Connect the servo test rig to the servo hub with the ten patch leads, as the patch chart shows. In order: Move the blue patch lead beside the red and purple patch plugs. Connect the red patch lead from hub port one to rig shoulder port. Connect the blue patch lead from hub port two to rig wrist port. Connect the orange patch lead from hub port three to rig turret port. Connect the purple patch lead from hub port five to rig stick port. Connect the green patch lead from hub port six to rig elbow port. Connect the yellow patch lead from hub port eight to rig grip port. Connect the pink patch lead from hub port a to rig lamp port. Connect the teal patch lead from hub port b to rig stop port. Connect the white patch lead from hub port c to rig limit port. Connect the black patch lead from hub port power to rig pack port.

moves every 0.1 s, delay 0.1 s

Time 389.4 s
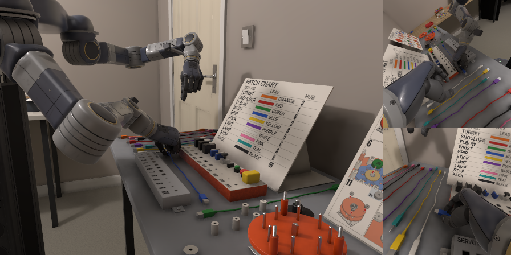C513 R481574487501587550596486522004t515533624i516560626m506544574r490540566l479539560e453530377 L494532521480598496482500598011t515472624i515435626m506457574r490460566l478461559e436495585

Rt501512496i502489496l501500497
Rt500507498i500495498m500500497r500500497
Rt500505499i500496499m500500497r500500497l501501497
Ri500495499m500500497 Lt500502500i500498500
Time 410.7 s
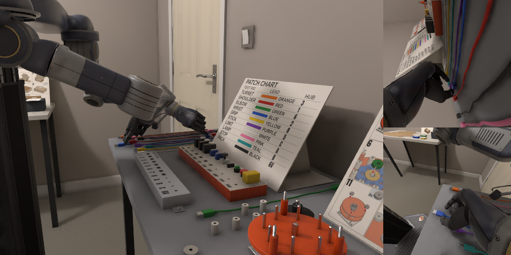C513 R439571518449584481469503595011t515528624i516566625m506543574r490540566l479540559e469520427 L514571545577559525466505594012t515472624i515435625m507457574r490460566l479461560e393535578

R526492521501499503500 L512489514501501505500
R527493523501499503500m500501500 L514490514500500505500
R524494520500499503500 L512491512500500505500
R518495514500499502500 L508492509500501504500
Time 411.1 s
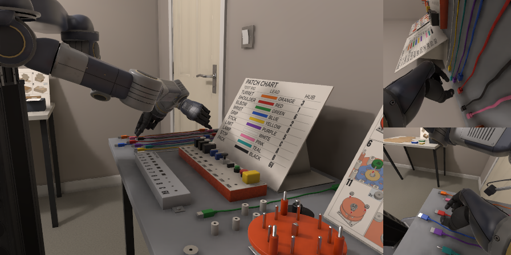C513 R450566527446582481467501595011t515528624i516566625m506543574r490540566l479539559e467517439 L519566551573564525467502594012t515472624i515435625m507457574r490460566l479461560e400529582

R510496508 L504494505
L501497501
R500499499 L500498500501499500500
hold
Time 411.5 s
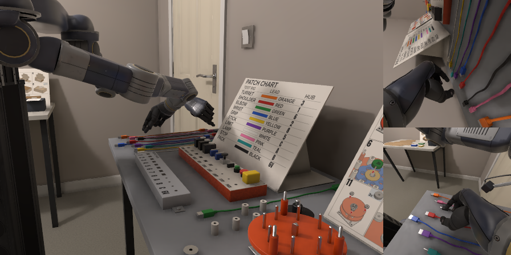C513 R455565532445581480466500594011t515528624i516566625m506544574r490540566l479539559e464514448 L521564554571567524468501595012t515472624i515435625m507457574r490460566l479461560e404526584

hold
hold
R495503497500500501500 L500504500500501498500
R489507495e501504495 L501508501501501496500
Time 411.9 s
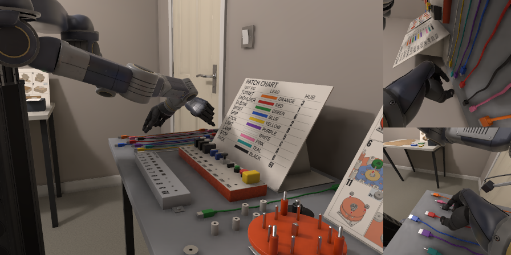C513 R455565531445581480467500594011t515528624i516566625m506544574r490540566l479539559e464514448 L521564554570567525467500594012t515472624i515435625m507457574r490460566l479461560e404526584

R484511493499500502500e500508490 L503512501502501494500
R481513492499500503500e499512490 L504516501503502493500
R483515492499500503500e498512492 L503518501502502494500
R487514494t500503500i500497500e498509495 L502516501501501496500t500496500i500503500
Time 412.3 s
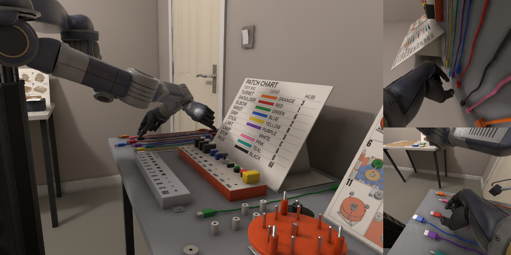C513 R449570529442579479466500594011t515528624i516566625m506544574r490540566l479539559e464518444 L523569555576560525469500595012t515472624i515435625m507457574r490460566l479461560e403532580

R491511496t500504500i500496500 L502512500t500495500i500504500
R495507498t500504500i500496500 L501507500t500495500i500504500
R498504499t500504500i500495500 L500503499t500495500i501505500
Rt500503500i500496500 Lt500496500i501505500
